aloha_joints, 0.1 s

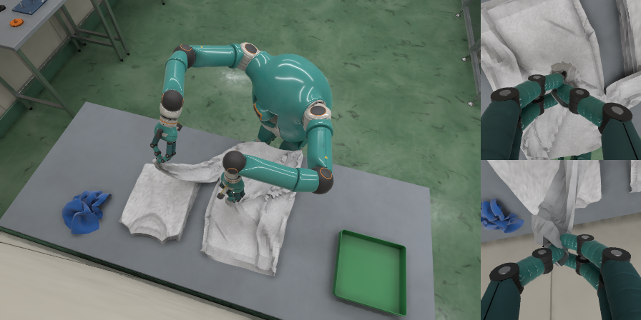R joints 132 43 -78 69 -92 73 127, 682 -4 323, 55 21 -81, -36 93 -1, 0, tips 0 -5 143, 12 6 146, -12 5 145. L joints 115 72 -63 91 -82 104 -28, 549 257 253, 10 3 -99, 27 -96 0, 0, tips 0 4 142, 12 -6 145, -12 -7 145. Torso joints 406. Base. Camera 755 558 1218, -30 -36 -88, -78 62 1
[2.005, 1.251, -1.106, 1.580, -1.432, 1.820, -0.482, 0.00, 0.000, 0.004, 0.142, 0.012, -0.006, 0.145, -0.012, -0.007, 0.145, 2.309, 0.753, -1.365, 1.211, -1.605, 1.270, 2.219, 0.00, 0.000, -0.005, 0.143, 0.012, 0.006, 0.146, -0.012, 0.005, 0.145, 0.406, 0.000, 0.000, 0.000]

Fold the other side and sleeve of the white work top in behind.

[2.042, 1.271, -1.110, 1.605, -1.418, 1.851, -0.634, 0.00, 0.000, -0.003, 0.138, 0.012, 0.001, 0.142, -0.012, 0.001, 0.141, 2.317, 0.754, -1.367, 1.210, -1.602, 1.273, 2.218, 0.00, 0.000, 0.005, 0.138, 0.012, -0.002, 0.142, -0.012, -0.003, 0.141, 0.404, 0.000, 0.000, 0.000]
